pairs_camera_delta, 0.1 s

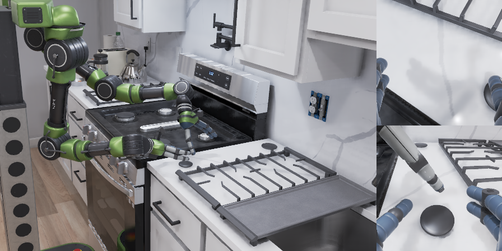R -22 110 1685, 91 22 36, 33 18 -93, 70, tips 0 -44 145, 12 43 147, -12 43 146. L 61 73 1752, 54 84 9, -58 44 -68, 126, tips 0 75 145, 12 -74 147, -12 -74 147. Base. Camera 725, 3 -94 -34

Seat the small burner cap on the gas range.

R: position x=+8 y=+18 z=+10 rotation rx=+0.0 ry=+0.0 rz=+0.1 grip=+1 thumb thumb_x=+0 thumb_y=+0 thumb_z=+0 index index_x=+0 index_y=+0 index_z=+0 middle middle_x=+0 middle_y=+0 middle_z=+0 | L: position x=-5 y=+20 z=+4 rotation rx=+0.3 ry=+0.0 rz=+0.0 | base forward=+0 left=+0 turn_left=+0.0
